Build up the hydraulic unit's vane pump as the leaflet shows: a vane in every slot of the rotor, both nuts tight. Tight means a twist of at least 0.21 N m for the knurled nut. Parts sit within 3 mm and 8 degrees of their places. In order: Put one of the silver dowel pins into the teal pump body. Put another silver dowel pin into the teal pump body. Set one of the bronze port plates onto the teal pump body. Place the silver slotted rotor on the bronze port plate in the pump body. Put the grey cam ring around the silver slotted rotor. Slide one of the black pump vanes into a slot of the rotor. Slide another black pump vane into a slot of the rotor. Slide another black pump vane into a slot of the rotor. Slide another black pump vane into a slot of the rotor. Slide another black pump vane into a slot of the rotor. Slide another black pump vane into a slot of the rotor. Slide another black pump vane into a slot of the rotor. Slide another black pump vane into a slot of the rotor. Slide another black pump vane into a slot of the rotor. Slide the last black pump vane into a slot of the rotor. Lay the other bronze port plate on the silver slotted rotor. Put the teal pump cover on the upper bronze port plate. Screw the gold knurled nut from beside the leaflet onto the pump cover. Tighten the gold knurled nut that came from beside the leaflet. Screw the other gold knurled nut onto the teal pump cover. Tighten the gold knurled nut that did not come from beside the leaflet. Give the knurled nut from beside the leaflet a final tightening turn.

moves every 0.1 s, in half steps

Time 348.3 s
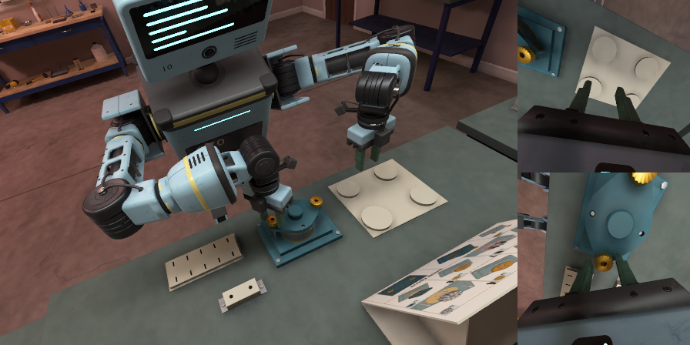C542 R485647359500600500582500443040e411598341 L551635390500600500586500552044e587586458

R501500502500400500500
R500502500500398500500
R500504500500400500500
R502498499500402500500
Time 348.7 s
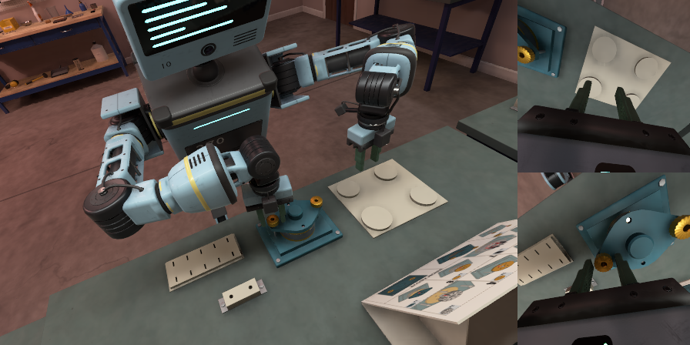C542 R485647359500600500597500524040e411599341 L552635390500600500586500552044e587586458

R500498500500400500500
R498500501500400500500
R498500501500400500500
R500500500500400500500
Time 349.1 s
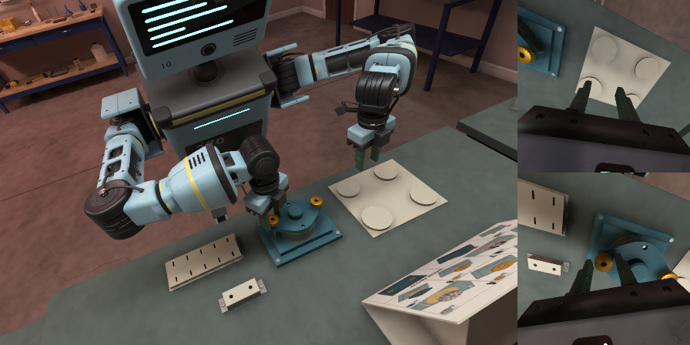C542 R485647360500600500555500584040e411599341 L551635390500600500586500552044e587586458

R500500500500402500500
R500502500500420500500
R500500500500442500500
R500500500500468500500
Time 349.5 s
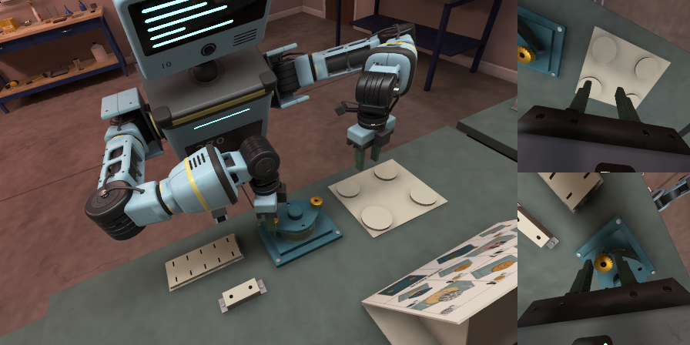C542 R485647360500600500504500600040e411600341 L552635390500600500586500552044e587586458

hold
hold
R502500499500502500460
hold
